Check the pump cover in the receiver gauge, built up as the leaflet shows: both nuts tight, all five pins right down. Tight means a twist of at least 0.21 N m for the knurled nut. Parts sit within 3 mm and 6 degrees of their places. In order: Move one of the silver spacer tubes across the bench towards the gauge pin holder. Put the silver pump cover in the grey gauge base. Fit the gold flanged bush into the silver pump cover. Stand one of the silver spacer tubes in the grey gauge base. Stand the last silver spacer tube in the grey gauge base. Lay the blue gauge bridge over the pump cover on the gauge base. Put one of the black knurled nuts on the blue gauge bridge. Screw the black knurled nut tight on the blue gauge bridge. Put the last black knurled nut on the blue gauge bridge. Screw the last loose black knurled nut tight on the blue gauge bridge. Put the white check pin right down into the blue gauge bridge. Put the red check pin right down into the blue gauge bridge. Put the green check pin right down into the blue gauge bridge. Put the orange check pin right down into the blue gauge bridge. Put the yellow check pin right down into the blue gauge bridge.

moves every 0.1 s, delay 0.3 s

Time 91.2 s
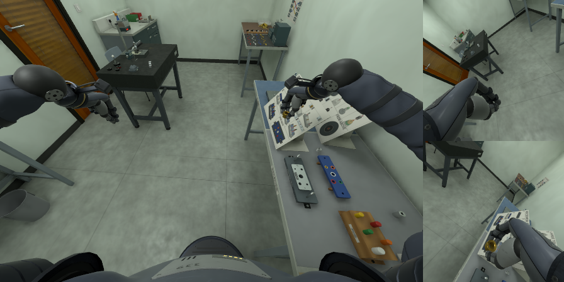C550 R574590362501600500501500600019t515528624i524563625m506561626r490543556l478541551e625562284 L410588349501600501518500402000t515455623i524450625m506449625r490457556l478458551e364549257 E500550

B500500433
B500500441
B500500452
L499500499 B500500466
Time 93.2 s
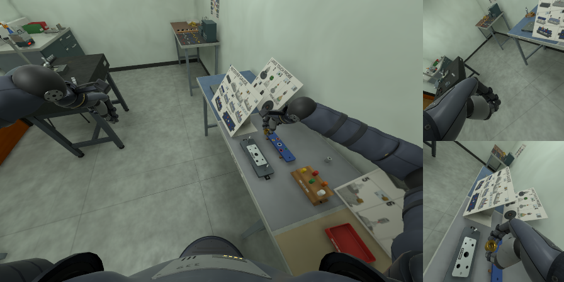C550 R562619363501600499498501600019t514528624i523563625m506561626r490543556l478541551e622573284 L409588348500600500518500402000t515455623i524450625m506449625r490457556l478458551e364549260 E500550

R501549501
R500543499
R500533499500500500500t503517495m500492497
R500522500
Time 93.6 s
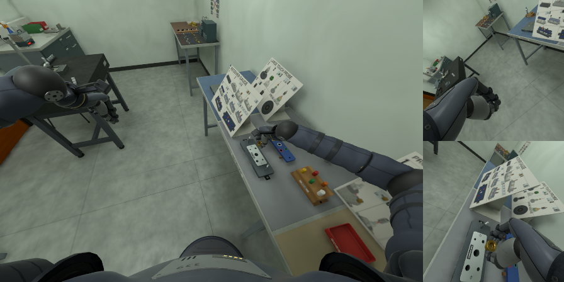C550 R561642364500600500496500600019t514528624i523563625m506561626r490543556l478541551e619581283 L409588348501600500518500402000t515455623i524450625m506449625r490457556l478458551e365549260 E500550

R500511500
Re500498502
hold
hold
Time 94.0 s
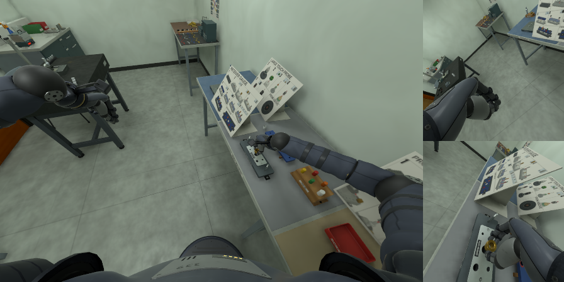C550 R561655364500600499496501600019t515528624i523563625m506561626r490543556l478541551e616588282 L409588348500600500518500402000t515455623i524450625m506449625r490457556l478458551e364549260 E500550

hold
hold
R500500499501500499500
R501501497502500498500
R501502496
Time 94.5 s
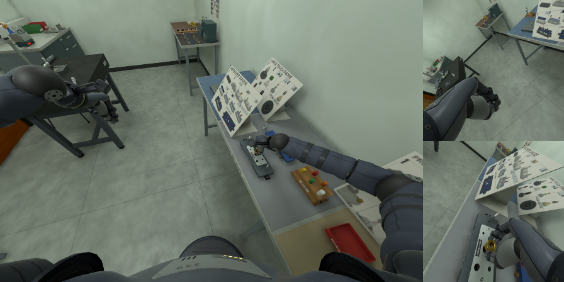C550 R561655364500600500496500600019t516528624i523563625m506561626r490543556l478541551e616587283 L409588348500600500518500402000t515455623i524450625m506449625r490457556l478458551e364549260 E500550

R500502497501500499500
hold
Rt501518495m500493497
hold
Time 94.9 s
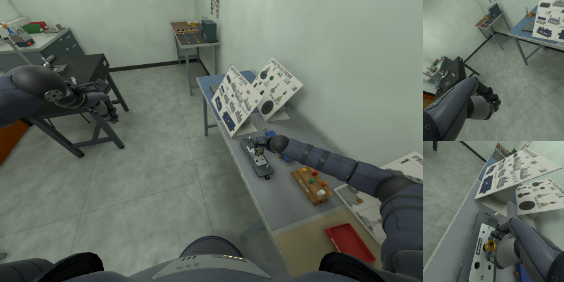C550 R561655363502600502496498600019t516528624i523563625m506561626r490543556l478541551e617587282 L409588348500600500518500402000t515455623i524450625m506449625r490457556l478458551e364549260 E500550

R500500500
hold
hold
R500501500
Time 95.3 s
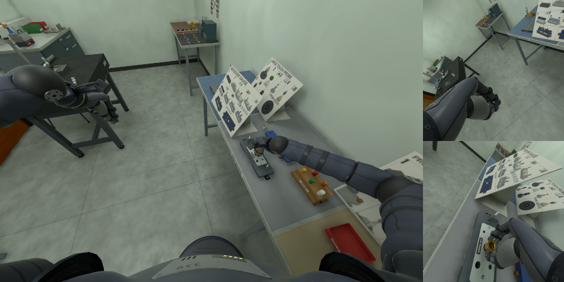C550 R561656363503600502496498600019t515528624i523562625m506561626r490543556l478541551e617588282 L409588348500600500518500402000t515455623i524450625m506449625r490457556l478458551e365549260 E500550

R500502499
R500503499
hold
R500501500
R500501500
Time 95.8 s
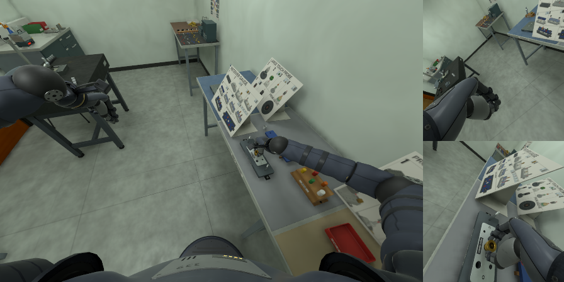C550 R561656363503600502496498600019t515528624i523562625m506561626r490543556l478541551e617588282 L409588348500600500518500402000t515455623i524450625m506449625r490457556l478458551e364549260 E500550

R500501500
R500501500
R500501500
R500501500
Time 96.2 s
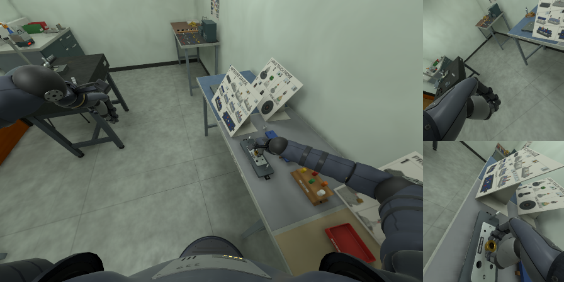C550 R561657363503600502496498600019t515528624i523562625m506561626r490543556l478541551e617588282 L409588348500600500518500402000t515455623i524450625m506449625r490457556l478458551e364549260 E500550

R500502500
R500503500
R500500500
hold
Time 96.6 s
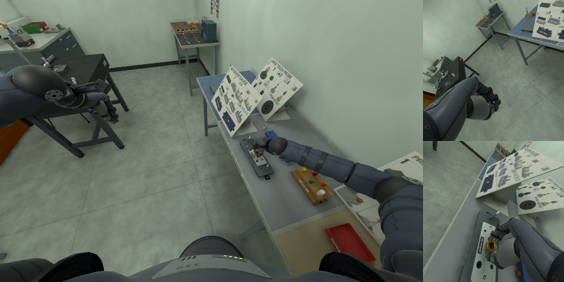C550 R561657363503600502496498600019t515528624i523562625m506561626r490543556l478541551e616588282 L409588348500600500518500402000t515455623i524450625m506449625r490457556l478458551e364549260 E500550

hold
hold
hold
hold
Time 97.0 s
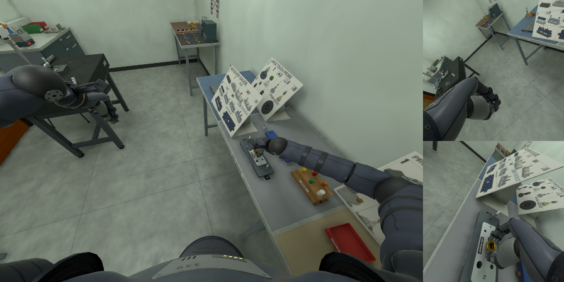C550 R561657363503600502496498600019t515528624i523562625m506561626r490543556l478541551e616589282 L409588348500600500518500402000t515455623i524450625m506449625r490457556l478458551e364549260 E500550

hold
R500499499501500499500
R500498499503500497500
R500498500503500497500t501518494i499491497
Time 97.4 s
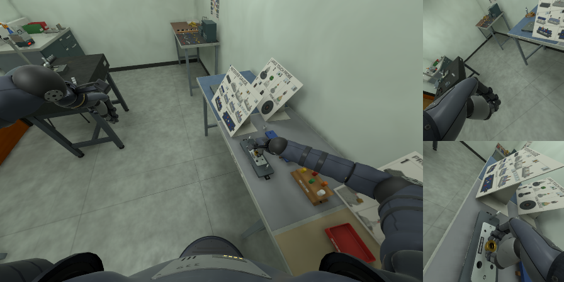C550 R561657363503600502496498600019t515528624i523562625m506561626r490543556l478541551e616589282 L409588348500600500518500402000t515455623i524450625m506449625r490457556l478458551e365549260 E500550

hold
R500500500
R500501500
R500502500
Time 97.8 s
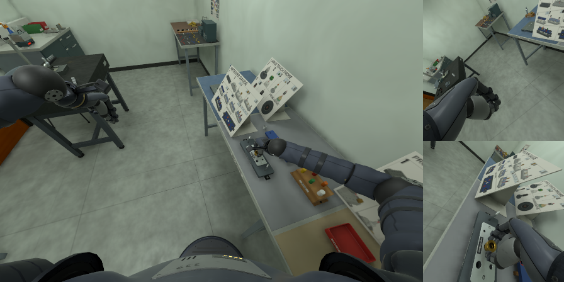C550 R561657363506600505496495600019t515528624i524562625m506561626r490543556l478541551e616589281 L409588348500600500518500402000t515455623i524450625m506449625r490457556l478458551e364549260 E500550

R500502500
hold
R500501500
R500501500
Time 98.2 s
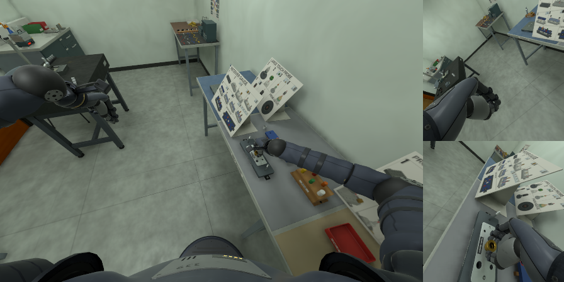C550 R561658363506600505496495600018t514528624i524562625m506561626r490543556l478541551e616589281 L409588348500600500518500402000t515455623i524450625m506449625r490457556l478458551e364549260 E500550

R500501500
R500501500
R500502500
R500503499
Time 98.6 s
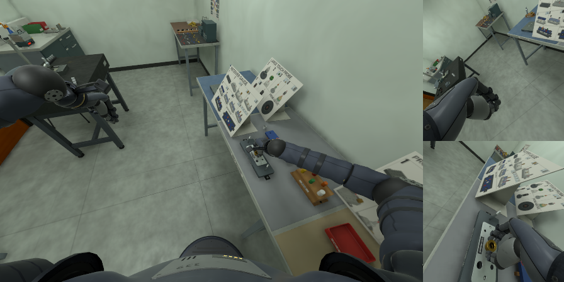C550 R561658363506600505496495600018t514528624i524562625m506561626r490543556l478541551e616589282 L409588348500600500518500402000t515455623i524450625m506449625r490457556l478458551e364549260 E500550

R501503499
R500500500t503517495i498490497m500491496
hold
hold
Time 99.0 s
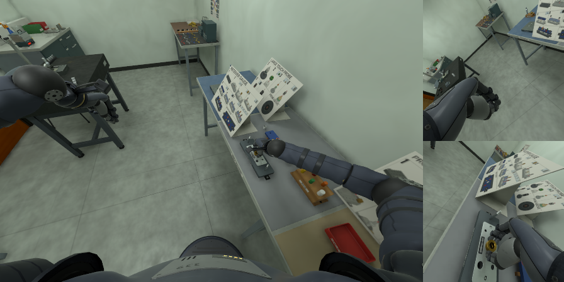C550 R561659363506600505496495600018t514529624i524563625m506562626r490543556l478541551e616590282 L409588349500600501518500402000t515455623i524450625m506449625r490457556l478458551e365549260 E500550

hold
hold
hold
R501500499
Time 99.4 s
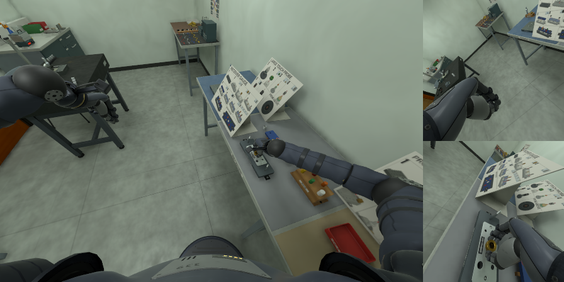C550 R561658363506600505496495600019t515529624i524563625m506561626r490543556l478541551e616590282 L409588348500600500518500402000t515455623i524450625m506449625r490457556l478458551e364549260 E500550

hold
hold
R501501500
hold
R501501501
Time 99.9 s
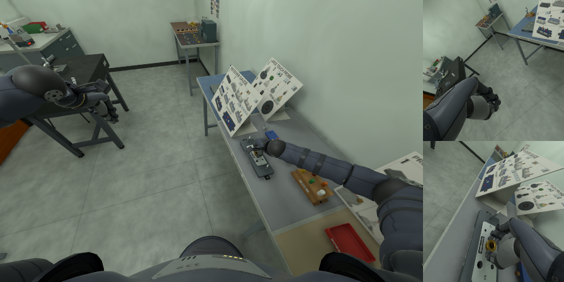C550 R561658363506600505496495600019t515529624i524563625m506561625r490543556l478541551e616590281 L409588348500600500518500402000t515455623i524450625m506449625r490457556l478458551e365549260 E500550

R500501501
hold
hold
R500501500
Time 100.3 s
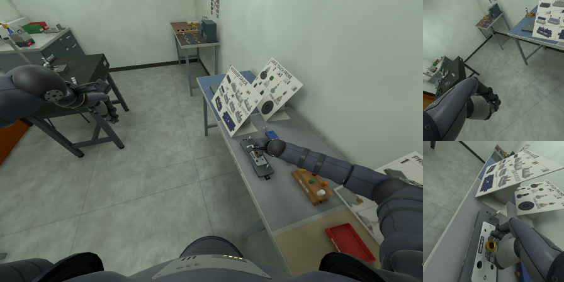C550 R561658363506600505496495600019t515528624i524563625m506561625r490543556l478541551e616590282 L409588349501600501518500402000t515455623i524450625m506449625r490457556l478458551e365549260 E500550

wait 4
R500502500
R501503500
R501504500
R501505500
R500500501
R501500500
hold
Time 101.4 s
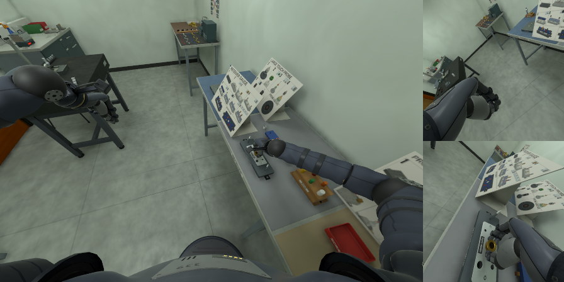C550 R561659363506600505496495600018t515529624i524563625m506561625r490543556l478541551e616590282 L409588349501600501518500402000t515455623i524450625m506449625r490457556l478458551e365549260 E500550

hold
hold
hold
hold
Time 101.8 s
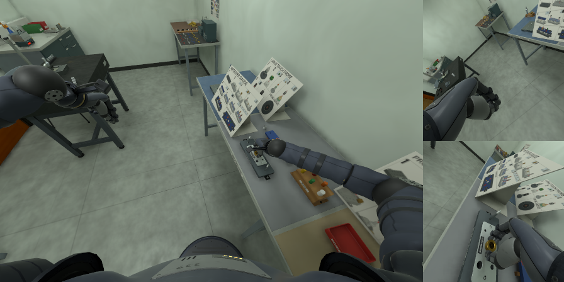C550 R561658363506600505496495600018t516529624i524563625m506561625r490543556l478541551e616590281 L409588348500600500518500402000t515455623i524450625m506449625r490457556l478458551e364549260 E500550

hold
hold
R499501500
hold
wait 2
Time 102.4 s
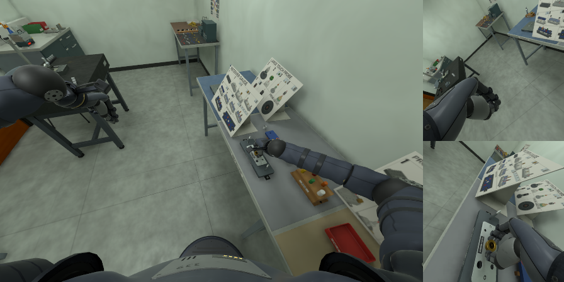C550 R562658363506600505496495600019t516528624i524563625m506561625r490543556l478541551e616590281 L409588348500600500518500402000t515455623i524450625m506449625r490457556l478458551e365549260 E500550

hold
R501501500
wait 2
R500502500
hold
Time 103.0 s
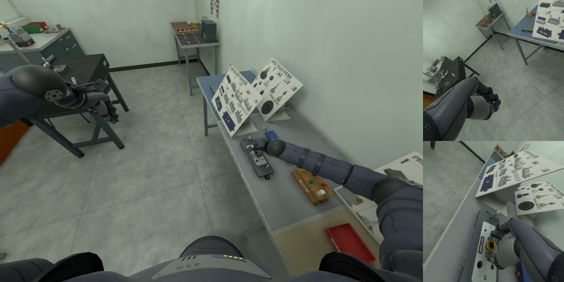C550 R561658363506600505496495600018t515529624i524563625m506561625r490543556l478541551e616590281 L409588348500600500518500402000t515455623i524450625m506449625r490457556l478458551e365549260 E500550

hold
hold
R500503500
hold
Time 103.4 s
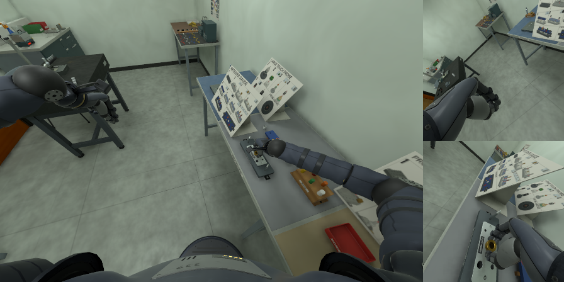C550 R561659363506600505496495600018t515529624i524563625m506561625r490543556l478541551e616590282 L409588349500600501518500402000t515455623i524450625m506449625r490457556l478458551e365549260 E500550

R500504500
R500505500t501517495i498489496
R500500501
R500500500
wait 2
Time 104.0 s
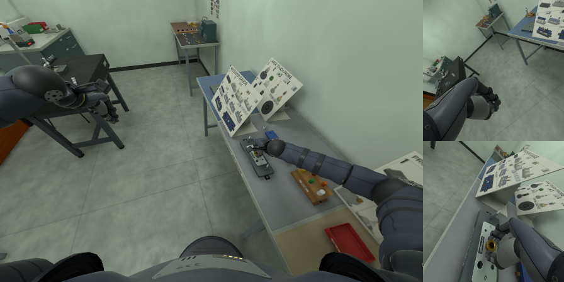C550 R561658363506600505496496600018t515528624i524562625m506561625r490543556l478541551e616590282 L409588349501600501518500402000t515455623i524450625m506449625r490457556l478458551e365549260 E500550

hold
hold
hold
R500501501
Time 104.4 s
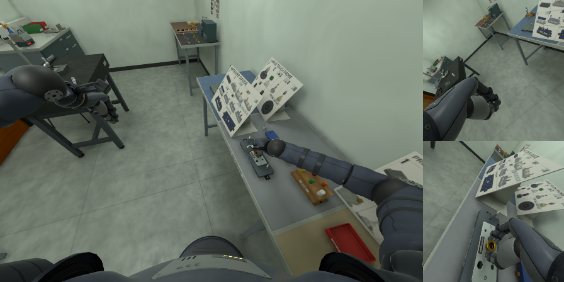C550 R561658363506600505496495600018t515528624i524562625m506561625r490543556l478541551e616590281 L409588348500600500518500402000t515455623i524450625m506449625r490457556l478458551e365549260 E500550

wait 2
R500501500
hold
R501501500
hold
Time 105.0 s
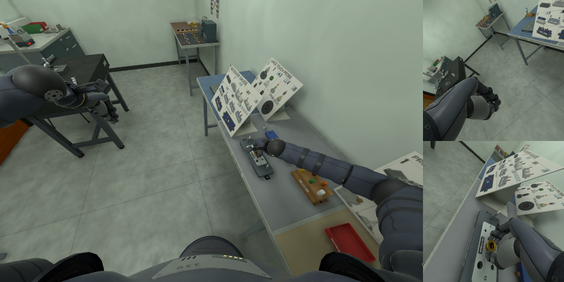C550 R561658363506600505496495600019t514528624i524562625m506561625r490543556l478541551e616590282 L409588349500600501518500402000t515455623i524450625m506449625r490457556l478458551e365549260 E500550

hold
R501501501
hold
R500501500
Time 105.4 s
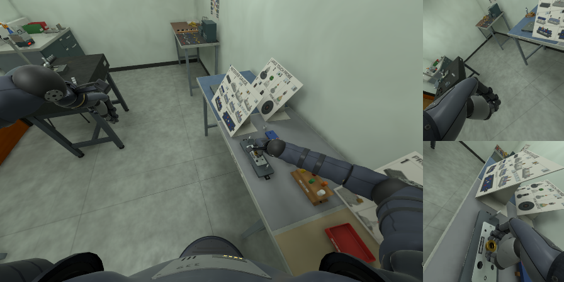C550 R561658363506600505496495600018t514528624i524562625m506561625r490543556l478541551e616590282 L409588348500600500518500402000t515455623i524450625m506449625r490457556l478458551e365549260 E500550

hold
hold
hold
R500502500
R500503501
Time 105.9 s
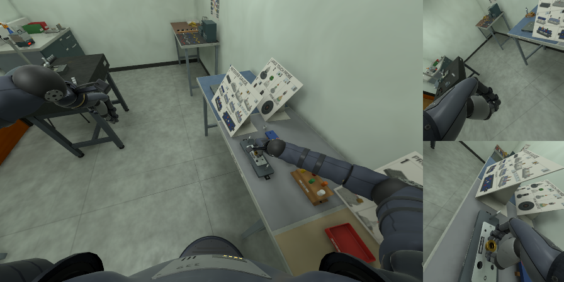C550 R561658363506600505496495600018t515528624i524562625m506561625r490543556l478541551e616590281 L409588348500600500518500402000t515455623i524450625m506449625r490457556l478458551e365549260 E500550

Rt503517495m500491496
R500500500
hold
hold
hold
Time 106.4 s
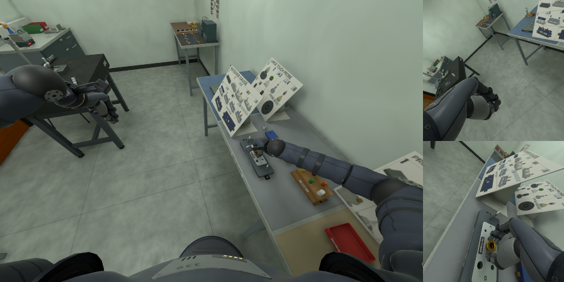C550 R561659363506600505496495600019t514528624i524562625m506561625r490543556l478541551e616590282 L409588349501600501518500402000t515455623i524450625m506449625r490457556l478458551e365549260 E500550

hold
hold
hold
R501499501500500501500
R501498501499500502500
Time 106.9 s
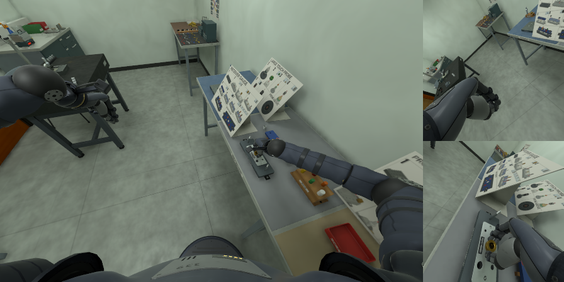C550 R561658363506600505496495600019t515528624i524562625m507561625r490543556l478541551e616590281 L409588348500600500518500402000t515455623i524450625m506449625r490457556l478458551e365549260 E500550

R501497501499500502500
R501496500499500502500
hold
R500499500499500501500
hold
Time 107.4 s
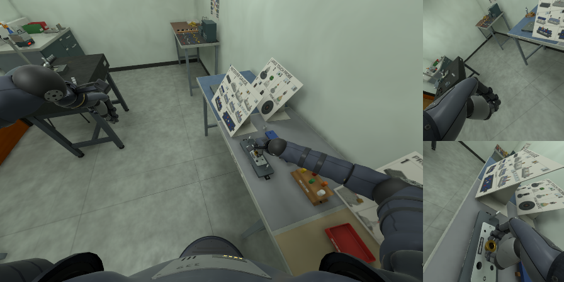C550 R561658363504600504496496600019t516528624i524562625m507560625r490543556l478541551e616589281 L409588348500600500518500402000t515455623i524450625m506449625r490457556l478458551e364549260 E500550

R500501500
hold
R501501499
R501501499
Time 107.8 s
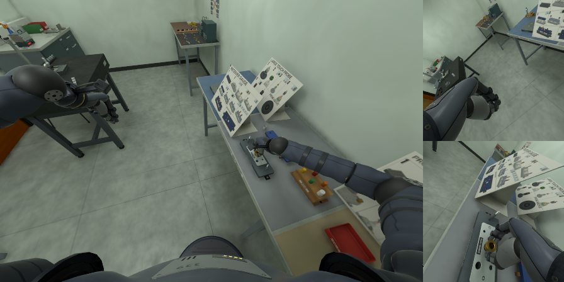C550 R561657363502600503496497600019t516528624i524562625m507560625r490543556l478541551e616589281 L409588348500600500518500402000t515455623i524450625m506449625r490457556l478458551e364549260 E500550

R501502500
hold
R500502500
R500502500
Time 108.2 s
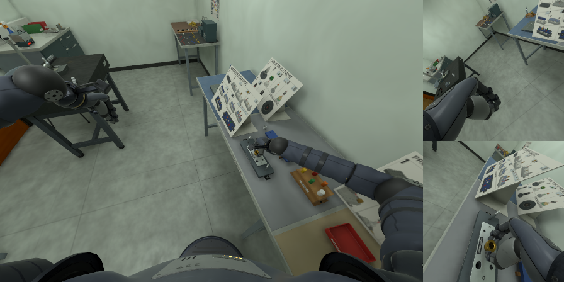C550 R562658363502600503496497600019t516528624i524562625m507560625r490543556l478541551e617589281 L409588348500600500518500402000t515455623i524450625m506449625r490457556l478458551e365549260 E500550

R500502500
R500503500
R499504500
R500500500
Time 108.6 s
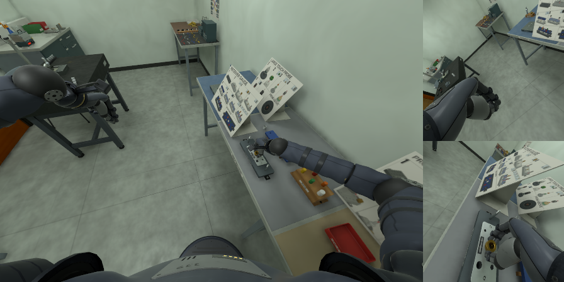C550 R562659363502600503496497600019t516528624i524562625m507560625r490543556l478541551e616589281 L409588348500600500518500402000t515455623i524450625m506449625r490457556l478458551e365549260 E500550

hold
hold
hold
hold
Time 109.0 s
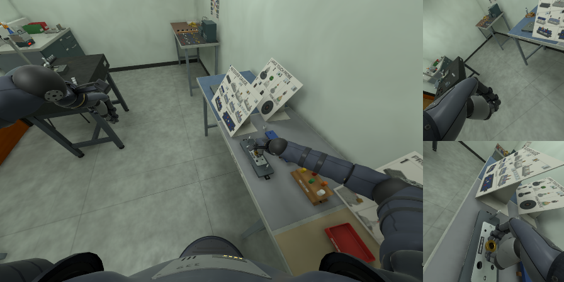C550 R562659363502600502496498600019t516528624i524562625m507560625r490543556l478541551e616590282 L409588349500600501518500402000t515455623i524450625m506449625r490457556l478458551e365549260 E500550

hold
hold
hold
hold
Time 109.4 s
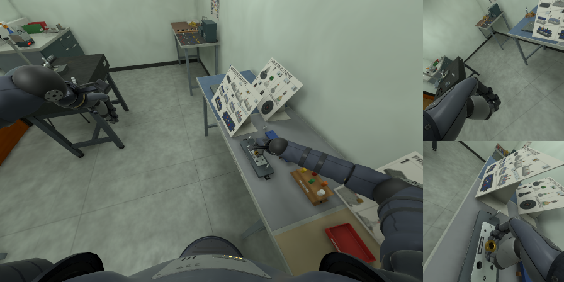C550 R562659363502600503496498600019t516528624i524562625m507560625r490543556l478541551e616590281 L409588348500600500518500402000t515455623i524450625m506449625r490457556l478458551e365549260 E500550

hold
Rt500518495m500493497
R500500499
Ri498491498
hold
R501501500
hold
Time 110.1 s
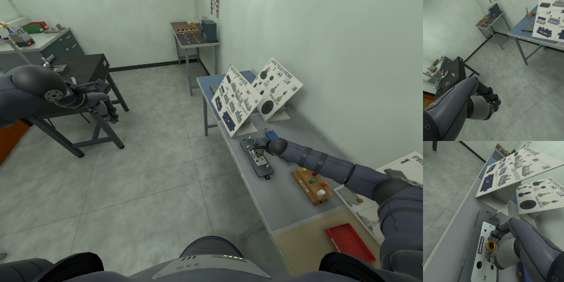C550 R562659363502600503496497600019t515528624i524562625m507561625r490543556l478541551e616590281 L409588348500600500518500402000t515455623i524450625m506449625r490457556l478458551e365549260 E500550

R500501500
hold
hold
hold
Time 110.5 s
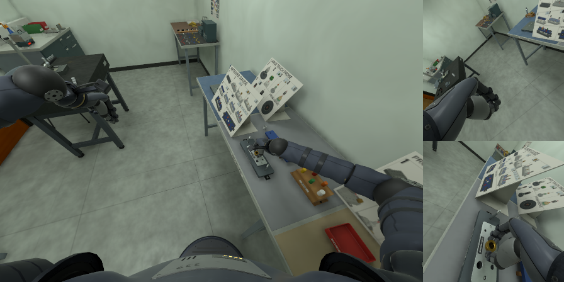C550 R562659363502600503496497600019t515528624i524562626m507561625r490543556l478541551e616590281 L409588349501600500518500402000t515455623i524450625m506449625r490457556l478458551e365549260 E500550

hold
R500502500
R500503500
R500504500t502518495i498490496m499492496
R500505500
R500500500
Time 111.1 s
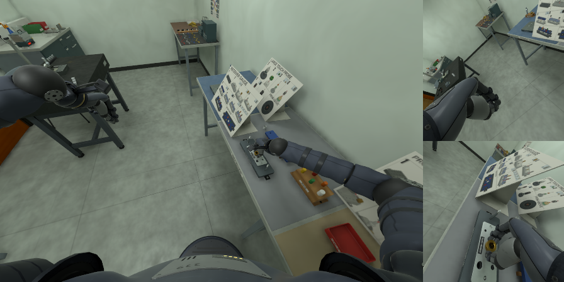C550 R562659363502600503496498600019t515528624i524562626m507561625r490543556l478541551e616590281 L409588349500600500518500402000t515455623i524450625m506449625r490457556l478458551e365549260 E500550

hold
hold
hold
hold
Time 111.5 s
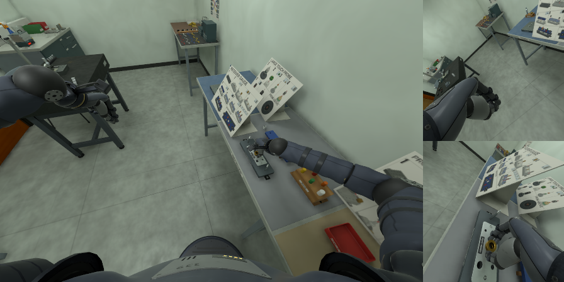C550 R562659363502600502496498600019t515528624i524562625m507561625r490543556l478541551e616590281 L409588349500600501518500402000t515455623i524450625m506449625r490457556l478458551e365549260 E500550

hold
hold
R500501501
hold
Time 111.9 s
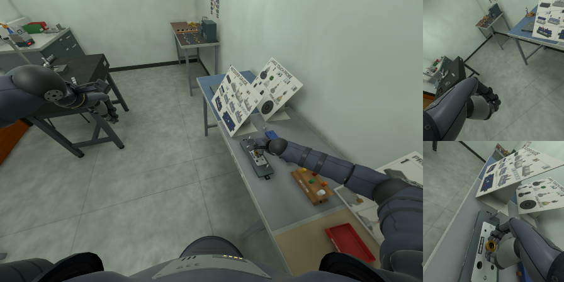C550 R561659363502600503496498600019t515528624i524562625m507561625r490543556l478541551e616590281 L409588348500600500518500402000t515455623i524450625m506449625r490457556l478458551e365549260 E500550

hold
R500501500
R500501499
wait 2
R501502499
R501502500
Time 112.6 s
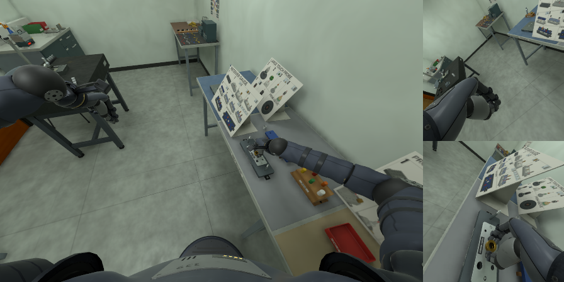C550 R561659363502600503496498600019t515528624i524562625m507561625r490543556l478541551e616590281 L409588348500600500518500402000t515455623i524450625m506449625r490457556l478458551e364549260 E500550

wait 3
R500503500
hold
R501505500
hold
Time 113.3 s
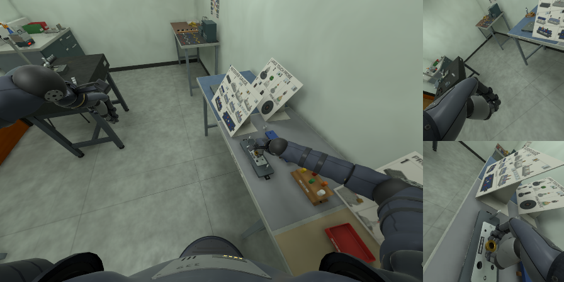C550 R562659363502600503496498600019t515528624i524562625m507561625r490543556l478541551e616590281 L409588349501600501518500402000t515455623i524450625m506449625r490457556l478458551e365549260 E500550

R500500500t503518495i498490497
hold
hold
hold
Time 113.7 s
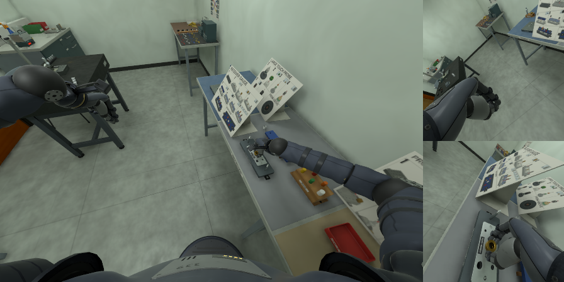C550 R562659364502600503496498600019t515528624i524562625m507561625r490543556l478541551e616590282 L409588349501600501518500402000t515455623i524450625m506449625r490457556l478458551e365549260 E500550

hold
hold
hold
R500501500
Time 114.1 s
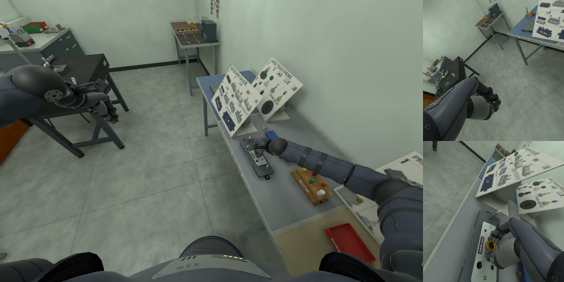C550 R561659363502600502496498600019t516528624i524563625m507561625r490543556l478541551e616590281 L409588348500600500518500402000t515455623i524450625m506449625r490457556l478458551e364549260 E500550

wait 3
R501501500
R501501501t501518495m500493498
R500501501
hold
R499501500
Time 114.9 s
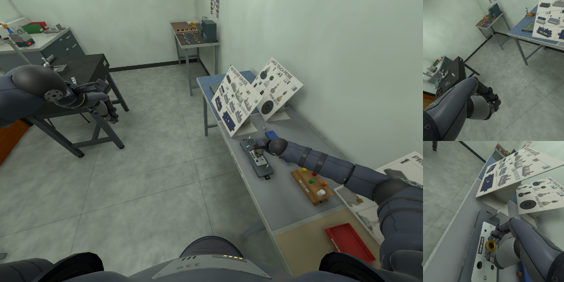C550 R562659363502600503496498600019t516528624i524563625m507561625r490543556l478541551e616590281 L409588348500600500518500402000t515455623i524450625m506449625r490457556l478458551e365549260 E500550

hold
R500501500
hold
hold
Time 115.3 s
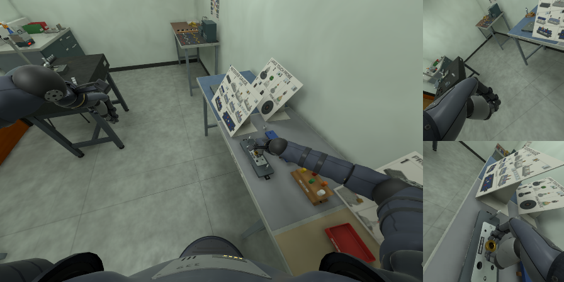C550 R561659363502600502496498600019t516528624i523563625m507561625r490543556l478541551e616590281 L409588349500600500518500402000t515455623i524450625m506449625r490457556l478458551e365549260 E500550

R500502500
hold
R501503500
R501504500
R501505500
R500500500
hold
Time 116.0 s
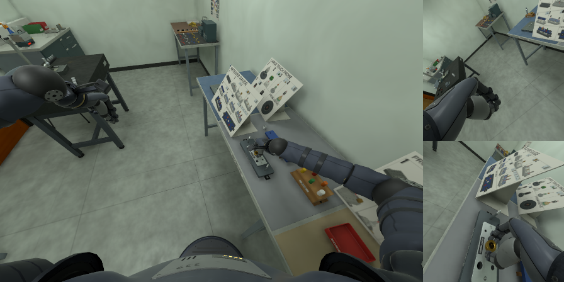C550 R561659363502600503496497600019t516528624i523563625m507561625r490543556l478541551e616590281 L409588349500600501518500402000t515455623i524450625m506449625r490457556l478458551e365549260 E500550

Rt500518494m499492496
hold
hold
hold
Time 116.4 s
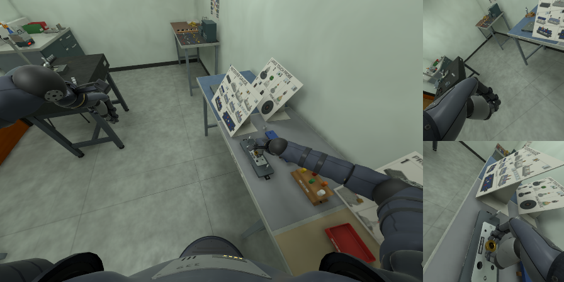C550 R561659363502600502496498600019t516528624i523563625m507561625r490543556l478541551e616590281 L409588348500600500518500402000t515455623i524450625m506449625r490457556l478458551e364549260 E500550

hold
R501498500
R501496500
R500494500
